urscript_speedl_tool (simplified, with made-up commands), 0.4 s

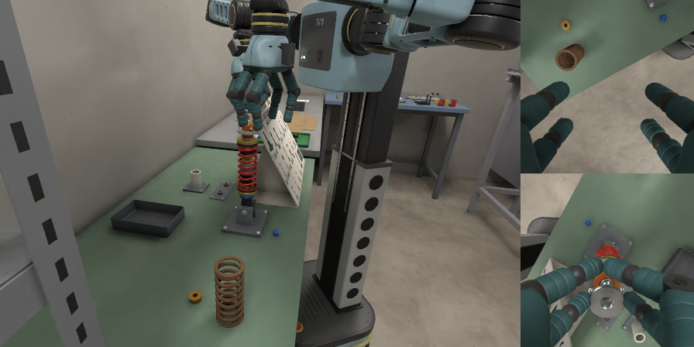R -22 152 757, 8 98 -19, -93 0 -36, 0, tips 19 -11 127, 19 5 125, -19 21 131, -19 -22 131. L 14 117 518, 0 100 1, 67 0 74, 63, tips 18 39 131, 19 -40 131, -19 -40 131, -19 40 131. Base. Camera 511, 1 40 92, 100 -3 0

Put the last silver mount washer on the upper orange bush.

right: speedl(in_tool([-0.003, -0.001, 0.018, -0.01, -0.03, 0.00]), a=5)
right: rq_move(245)
right: set_thumb([0.000, -0.005, 0.001])
right: set_index([0.000, 0.007, 0.002])
right: set_middle([0.000, 0.008, 0.004])
right: set_ring([0.000, -0.008, 0.003])
left: speedl(in_tool([0.000, 0.000, 0.000, 0.00, 0.00, 0.00]), a=5)
left: rq_move(110)
left: set_thumb([0.000, 0.000, 0.000])
left: set_index([0.000, 0.000, 0.000])
left: set_middle([0.000, 0.000, 0.000])
left: set_ring([0.000, 0.000, 0.000])
set_base([0.000, 0.000, 0.000])
